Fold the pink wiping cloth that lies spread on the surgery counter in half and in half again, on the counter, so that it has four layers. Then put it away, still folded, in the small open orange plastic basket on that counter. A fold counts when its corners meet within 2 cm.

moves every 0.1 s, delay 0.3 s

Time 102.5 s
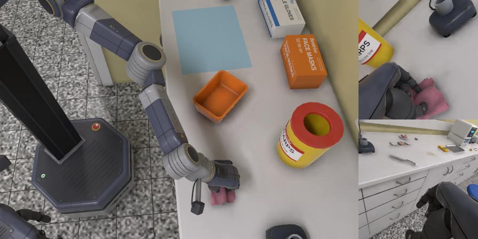C561 R431680280532593516564492423028t515517624i515577625m507544575r490540566l478539559e320645282 L534719314502600500400502494007t515468624i515434626m506457574r490460566l479461559e480666387

Lt500495500
Lt500494500i500502499
Lt500494500
Lt500492499
hold
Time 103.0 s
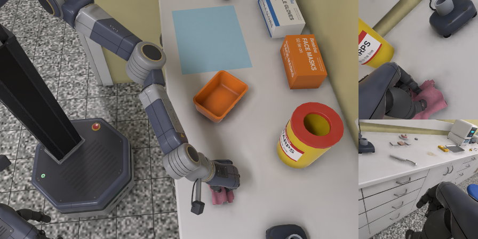C561 R431680280532593516564492423028t515517624i515577625m507544575r490540566l478539559e320645282 L534719314502600500400502493000t515463625i515440627m506457574r490460566l479461559e480666387

Lt501496498i501505499
Lt501493497i501510497m500500498r500500499l500500499
Lt502488495i503514495m500500497r500500497l501500497
Li502514495m500500497
Li502513496m500500497r500500497
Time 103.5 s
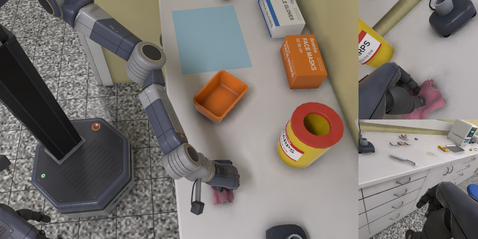C561 R431680280532593516564492423028t515517624i515577625m507544575r490540566l478539559e320645282 L534719314502600500400502494000t514458625i515439626m506457574r490460566l479461559e480666387

Lm500500497r500500497l501500497
Lm500500497
Lm500500497r500500497
Lm500500497r500500497l500500498
L499498502m500500497
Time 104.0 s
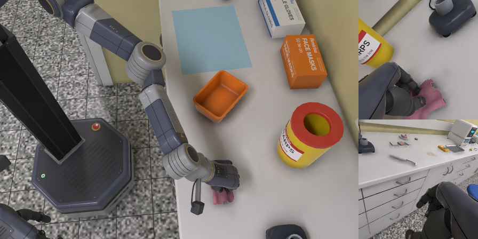C561 R431680280532593516564492423028t515517624i515577625m507544575r490540566l478539559e320645282 L534719314501600500400501494000t515458625i516441626m506456570r490460562l479461556e480666387

L499491502m500500497r500499498l500499498
L500481502m500500497
L500473503499501500500m500500497r499499498l500499499
L499470509499503500500m500499498r499499499l500499499
L499471515500506500500
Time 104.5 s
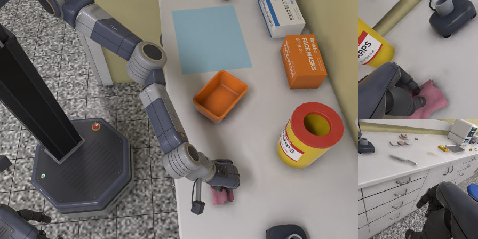C561 R432680280532593516564492423028t515517624i515577625m507544575r490540566l478539559e320645282 L534717314501600501400501493000t515458625i516442626m506456565r491460558l479460552e481665387

L501472523500510501500r500498499l500499500
L502473531500512501500l500499500e519498538
L502475539500513500500e518501546
L502478544500513500500
L502483547500513501500
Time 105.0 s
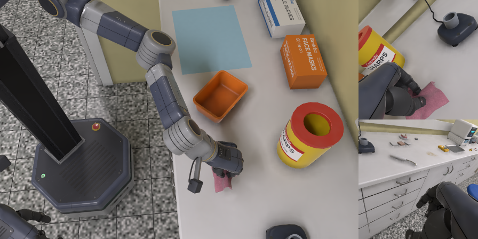C561 R431680280532593516564492423028t515517624i515577625m507544575r490540566l478539559e320645282 L534701321500600500400500505000t515458625i516442626m506455563r490458556l479459551e487663397

L502487549501513501500
L502493551501513501500
L502498551500513501500e495511551
L503500550500513500500e491510549
L502500548500513500500e488510544
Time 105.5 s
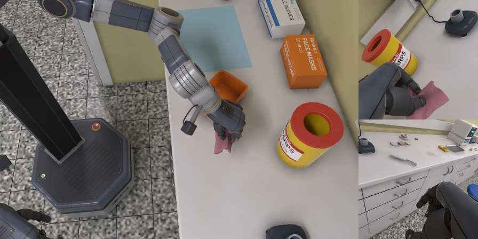C561 R431680280532593516564492423028t515517624i515577625m507544575r490540566l478539559e320645282 L535691346501600500404501529000t516458625i516442626m506455563r490457556l478458551e493667424

L502500545500512500500e486510539
L502501543500511501500e484509535
L501503541500510501500e483509531
L501503538500510500500e483508527
L501503531500508500500e486506521
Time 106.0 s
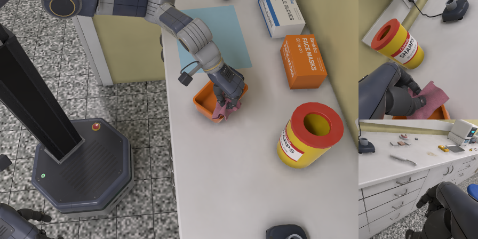C561 R432680280532593516564492423028t515517624i515577625m507544575r490540566l478539559e320645282 L537691372501600500414501551000t516458625i516442626m506455563r490457556l478458551e487673450

L501502523500506500500
L500501513
hold
hold
hold
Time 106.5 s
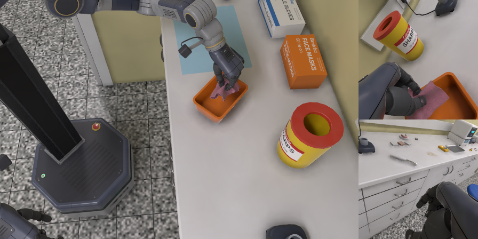C561 R432680280532593516564492423028t515517624i515577625m507544575r490540566l478539559e320645282 L538693389501600500422501563000t516458625i516442626m506455563r490457556l478458551e479677463

hold
L498508501500501500500
L498517502500502500500
L498525502500502500500
L499529502
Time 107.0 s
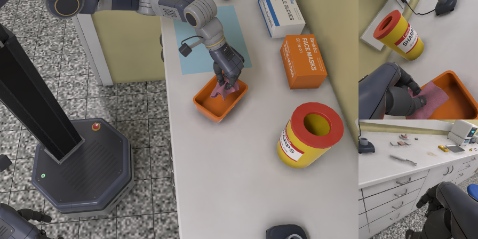C561 R432680280532593516564492423028t515517624i515577625m507544575r490540566l478539559e320645282 L538693389501600500423501563000t516458625i516442626m506455563r490457556l478458551e478677464

L499531501500501500500
L499529501e490512500
L499525500
L499521501
L499516501
